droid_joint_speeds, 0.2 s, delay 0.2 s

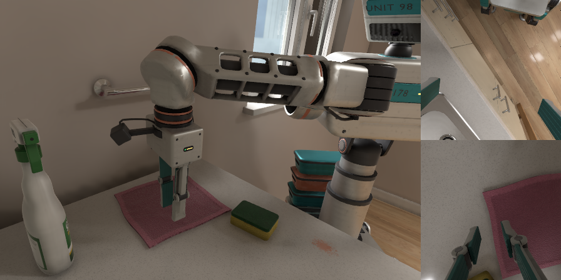R joints 103 -3 88 86 40 112 -68, 470 -638 999, -7 -2 -100, -79 -61 7, 35. L joints 119 -3 -95 76 -99 110 -138, 488 -84 1083, 0 0 -100, 0 100 0, 144. Torso joints 260. Camera 882 -575 1309, -93 1 -38, -1 100 5

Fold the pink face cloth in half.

[-0.12, 0.00, 0.03, 0.07, 0.16, -0.08, -0.01, 0.76, 0.00, 0.00, 0.00, 0.00, 0.00, 0.00, 0.00, 0.00, 0.000]
